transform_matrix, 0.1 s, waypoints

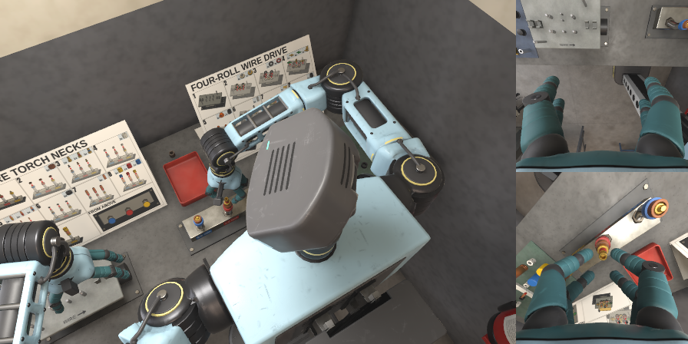R 369 23 160, 0 0 -100, 59 81 0, 23, tips 18 -19 131, 19 19 131, -19 19 131, -19 -19 131. L 244 375 333, 0 0 -100, 0 -100 0, 112, tips 19 66 131, 19 -66 131, -19 -66 131, -19 66 131. Base. Camera -88 165 1079, 45 -23 -86, -49 -87 -2
right matrix: -0.806 0.592 0.000 0.369 0.592 0.806 -0.002 0.023 -0.002 -0.002 -1.000 0.160; gripper: 0.023; thumb: 0.018 -0.019 0.131; index: 0.019 0.019 0.131; middle: -0.019 0.019 0.131; ring: -0.019 -0.019 0.131
left matrix: 1.000 0.000 -0.002 0.244 0.000 -1.000 -0.002 0.375 -0.002 0.002 -1.000 0.333; gripper: 0.112; thumb: 0.019 0.066 0.131; index: 0.019 -0.066 0.131; middle: -0.019 -0.066 0.131; ring: -0.019 0.066 0.131
base: 0.000 0.000 0.000

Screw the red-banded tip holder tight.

right matrix: -0.884 0.468 0.000 0.370 0.468 0.884 -0.003 0.025 -0.002 -0.002 -1.000 0.160; thumb: 0.018 -0.021 0.130
left matrix: 1.000 0.000 -0.001 0.244 0.000 -1.000 -0.001 0.375 -0.001 0.001 -1.000 0.333
base: 0.000 0.000 0.001
